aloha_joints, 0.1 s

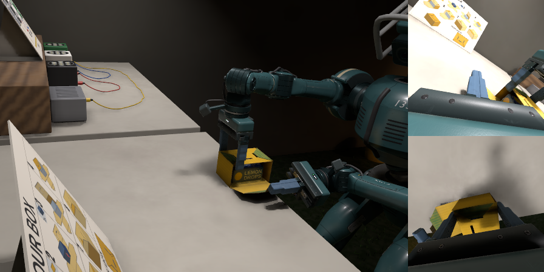R joints 97 0 -81 40 88 -101 -141, 598 -39 66, 0 0 -100, 0 -100 0, 88. L joints 75 39 -98 119 -20 -82 -59, 562 121 55, 100 0 0, 0 -93 36, 0. Torso joints 255. Base. Camera 1059 760 474, -40 -85 -36, -92 39 9
[1.302, 0.687, -1.707, 2.070, -0.357, -1.427, -1.033, 0.00, 1.688, 0.008, -1.419, 0.694, 1.528, -1.756, -2.453, 0.80, 0.255, 0.000, 0.000, 0.000]

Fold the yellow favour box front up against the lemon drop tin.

[1.252, 0.687, -1.654, 2.070, -0.375, -1.418, -0.904, 0.01, 1.689, 0.008, -1.419, 0.692, 1.529, -1.759, -2.454, 0.78, 0.255, 0.000, 0.000, 0.000]
